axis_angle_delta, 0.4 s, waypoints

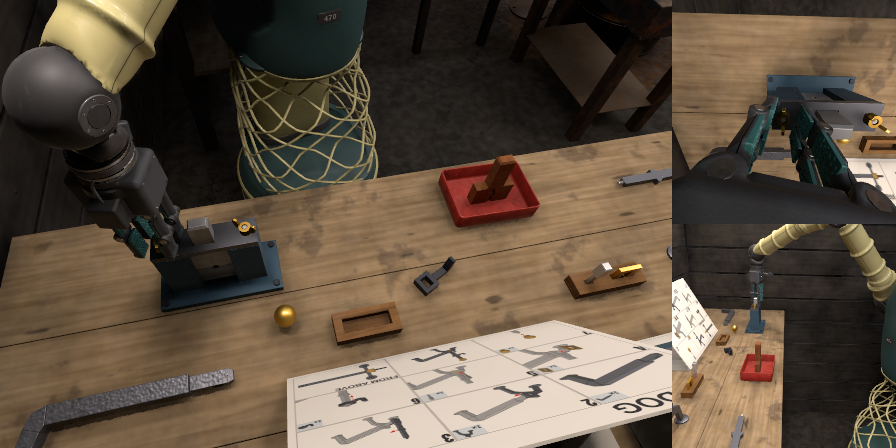R 695 -490 146, 0 0 -100, 48 87 0, 28. Base. Camera 1058 -406 629, -48 25 -84, 43 90 1

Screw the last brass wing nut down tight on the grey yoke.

position: 0.1 0.2 6.4; rotation: -0.01 -0.01 1.00 8.3; gripper: 6.8
base: 0.0 0.0 0.0
